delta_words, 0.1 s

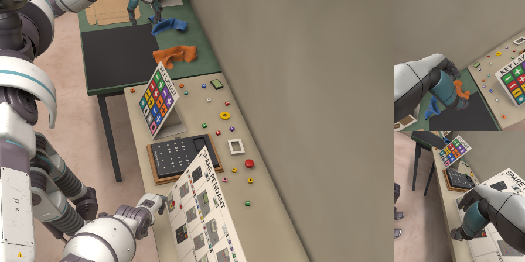R -136 1217 699, 2 100 6, 37 -6 93, 70, tips 21 13 153, 30 103 155, 6 104 155. L -205 977 1518, 0 100 0, -97 0 -22, 70, tips 21 -13 153, 30 -103 155, 6 -104 154. Base. Camera 2094, 1 74 67, 100 -1 0

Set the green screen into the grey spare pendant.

R right 0t500500500i500500500m500500500 L right 18 down 21 near 1 tipaway 1 cw 7 open 3t500502500i500499500m500499500 B500500500
